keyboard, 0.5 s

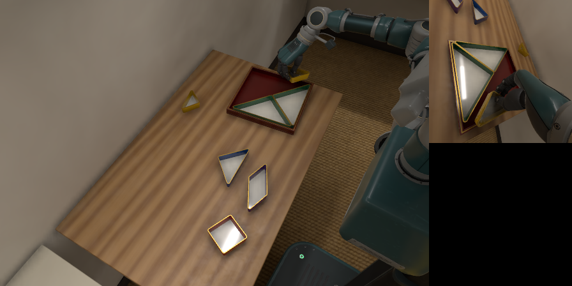R 253 829 904, 10 99 4, -93 10 -35, 0, tips 15 41 124, 24 54 125, 6 54 125, -10 43 56, -22 42 51. Camera 908, -2 81 59, 100 3 0

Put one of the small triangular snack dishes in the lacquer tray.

> d1 f7
